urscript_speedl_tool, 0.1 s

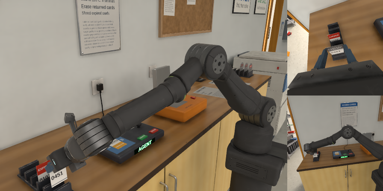R -252 405 601, -60 64 48, 63 0 78, 53. Camera 532, 0 31 95, 100 1 0

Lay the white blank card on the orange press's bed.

speedl(in_tool([0.013, 0.076, -0.017, -0.08, -0.18, 0.17]), a=5)
rq_move(145)
